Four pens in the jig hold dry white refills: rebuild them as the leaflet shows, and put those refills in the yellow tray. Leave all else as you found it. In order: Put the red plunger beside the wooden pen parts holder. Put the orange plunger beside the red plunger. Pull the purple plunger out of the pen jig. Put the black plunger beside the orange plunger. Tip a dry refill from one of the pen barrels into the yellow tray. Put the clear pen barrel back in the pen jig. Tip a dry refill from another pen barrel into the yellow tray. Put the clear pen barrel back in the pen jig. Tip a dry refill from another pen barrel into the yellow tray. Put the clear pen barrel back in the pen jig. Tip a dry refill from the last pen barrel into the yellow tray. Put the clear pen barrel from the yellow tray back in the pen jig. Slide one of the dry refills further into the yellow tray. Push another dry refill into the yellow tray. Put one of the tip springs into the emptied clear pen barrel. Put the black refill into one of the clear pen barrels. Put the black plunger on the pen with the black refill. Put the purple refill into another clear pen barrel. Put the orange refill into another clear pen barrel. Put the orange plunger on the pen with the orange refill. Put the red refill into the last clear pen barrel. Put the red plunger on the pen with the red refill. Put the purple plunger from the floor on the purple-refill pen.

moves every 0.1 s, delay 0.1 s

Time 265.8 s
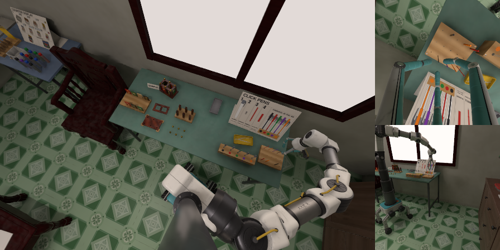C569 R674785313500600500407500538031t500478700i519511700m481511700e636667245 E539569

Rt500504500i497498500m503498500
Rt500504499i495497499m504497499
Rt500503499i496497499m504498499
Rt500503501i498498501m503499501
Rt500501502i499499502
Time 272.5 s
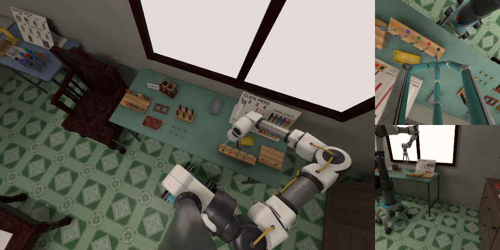C569 R570765322500600500407500538000t500492699i505502700m495502699e625646271 E539569

R499532501
R499533502
R499530502
R499525502500500500500i498499499m502499499
R499515500t500501500i499500500m501500500
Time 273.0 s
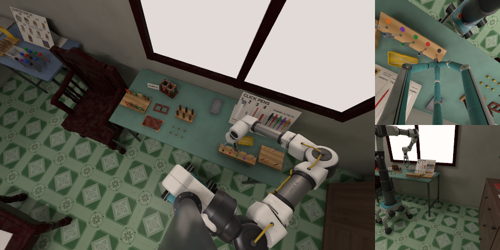C569 R570777323500600500407500538000t500492699i505502700m495502700e624655273 E539569

R499507500t500499500i501500500m499500500
Rt500498500i501500500m499500500
Rt500498500i502501500m498501500
Rt500497500i502501500m498501500
Rt500495500i505503500m495503500
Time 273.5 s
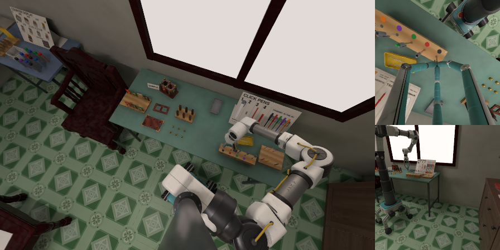C569 R570783323500600500407500538004t500490699i507503700m493503700e623658274 E539569

Rt500497500
hold
Rm499501500
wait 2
R502488499t500497500i503502500m498502500e503489497
R508478497e508484490
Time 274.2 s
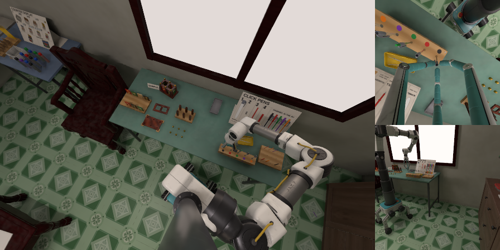C569 R570782323500600500407500538014t500487700i511506700m488506700e623658274 E539569

R525474491e518479476
R543479485
R557488479
R564493478e531499445
R565497477
